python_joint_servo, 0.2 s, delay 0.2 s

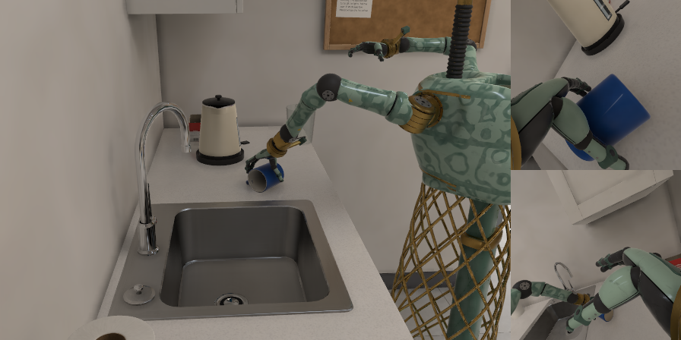R joints 145 60 46 104 15 -41 -10, 373 -75 1306, -35 90 -26, 90 40 18, 81, tips 13 -10 103, 18 89 104, 3 90 105. L joints 115 32 12 84 39 7 -67, 510 272 952, 4 -7 -100, -100 -8 -3, 81, tips 13 22 97, 17 -101 97, 3 -101 99. Torso joints 781. Camera -435 1396 1566, 61 -70 -37, -75 -66 0
right.servo_j([2.524, 1.048, 0.808, 1.819, 0.269, -0.710, -0.180])
right.gripper.move(0.081)
right.move_thumb(0.013, -0.010, 0.103)
right.move_index(0.018, 0.089, 0.104)
right.move_middle(0.003, 0.090, 0.105)
left.servo_j([2.016, 0.557, 0.215, 1.468, 0.684, 0.127, -1.163])
left.gripper.move(0.081)
left.move_thumb(0.013, 0.022, 0.097)
left.move_index(0.017, -0.101, 0.097)
left.move_middle(0.003, -0.101, 0.099)
torso.move(0.781)

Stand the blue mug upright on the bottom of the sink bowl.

right.servo_j([2.523, 1.047, 0.809, 1.817, 0.269, -0.711, -0.180])
left.servo_j([1.909, 0.771, 0.348, 1.333, 0.664, -0.142, -1.167])
left.move_thumb(0.012, 0.023, 0.096)
